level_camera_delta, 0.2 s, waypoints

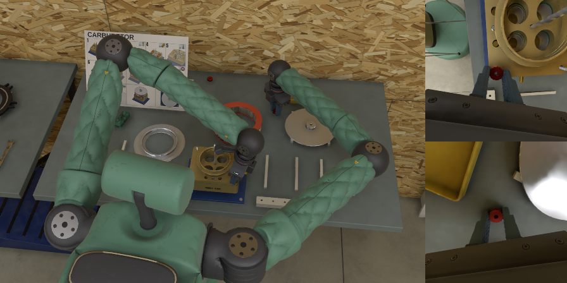R 218 1497 1444, 0 100 0, 53 0 -85, 24. L 42 1395 1034, -21 97 9, 37 0 93, 23. Base. Camera 1512, -2 76 65, 100 2 0

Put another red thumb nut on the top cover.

R499499500501500500477 L500500500500500499509 B500500500
